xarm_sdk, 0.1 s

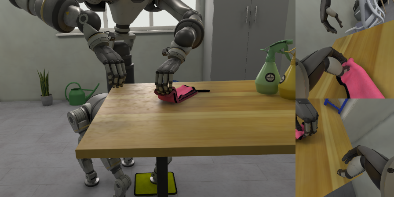R 561 -424 852, 0 0 -100, 100 1 0, 26, tips 13 20 105, 18 59 105, 4 59 105, -11 59 102, -23 60 92. L 597 -252 795, 3 -12 -99, -11 99 -12, 2, tips 15 -36 103, 18 -51 106, 3 -49 105, -11 -44 102, -23 -45 92. Camera 1168 -868 1030, -69 66 -30, 70 72 -3
right.set_servo_cartesian([561.0, -424.3, 851.8, -179.8, 0.0, 90.4])
right.set_gripper_position(278)
right.move_thumb(12.8, 19.8, 104.5)
right.move_index(17.8, 58.9, 105.1)
right.move_middle(3.6, 58.5, 105.2)
right.move_ring(-10.7, 58.8, 102.2)
right.move_little(-23.1, 60.4, 91.7)
left.set_servo_cartesian([597.3, -252.2, 794.8, -173.0, 0.7, -173.6])
left.set_gripper_position(20)
left.move_thumb(14.7, -35.5, 102.6)
left.move_index(18.4, -50.8, 106.0)
left.move_middle(2.6, -49.2, 105.4)
left.move_ring(-10.7, -44.3, 102.2)
left.move_little(-22.6, -45.5, 91.9)

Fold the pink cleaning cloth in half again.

right.set_servo_cartesian([560.5, -424.6, 851.4, -179.8, 0.0, 90.4])
right.set_gripper_position(279)
right.move_thumb(12.9, 20.1, 103.9)
right.move_index(17.8, 59.0, 105.1)
right.move_middle(3.5, 59.1, 105.2)
right.move_ring(-10.6, 58.9, 102.2)
right.move_little(-23.1, 61.2, 91.7)
left.set_servo_cartesian([590.0, -218.3, 813.5, -167.0, 0.4, -173.1])
left.set_gripper_position(0)
left.move_thumb(14.9, -51.9, 95.5)
left.move_index(17.2, -36.9, 100.8)
left.move_middle(3.7, -42.2, 102.4)
left.move_ring(-10.7, -43.2, 102.1)
left.move_little(-22.7, -44.9, 91.9)
